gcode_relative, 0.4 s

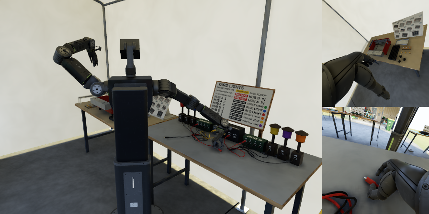R 55 -619 834, -44 -17 -88, -35 94 0, 15, tips 14 20 90, 14 58 91, 5 37 62, -8 34 55, -18 32 50. L 480 304 1407, 0 0 -100, -100 0 0, 81, tips 13 10 103, 18 -89 104, 3 -90 105, -11 -90 102, -24 -88 86. Base. Camera -1325 -78 1570, 96 -8 -28, -8 -100 0

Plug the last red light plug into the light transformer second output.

T1 G91 G1 X-2.5 Y-0.1 Z-12.7 A0.1 B0.2 C-0.2 S15.1
T2 G91 G1 X0.2 Y-0.2 Z-0.1
